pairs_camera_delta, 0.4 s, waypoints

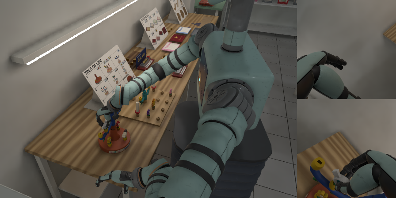R -201 119 1065, 1 81 58, -95 -18 26, 14, tips 13 26 105, 18 52 106, 4 54 105. L -123 302 797, -42 70 58, 90 40 17, 81, tips 13 10 103, 18 -89 104, 3 -90 105. Base. Camera 925, 0 -80 -60

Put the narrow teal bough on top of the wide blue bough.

R: position x=+0 y=+0 z=-1 grip=+28 thumb thumb_x=+0 thumb_y=-14 thumb_z=+0 index index_x=+0 index_y=+14 index_z=-1 middle middle_x=+0 middle_y=+14 middle_z=+0 | L: position x=+0 y=+0 z=+1 rotation rx=-0.1 ry=+0.0 rz=+0.0 | base forward=+1 left=+0 turn_left=+0.0
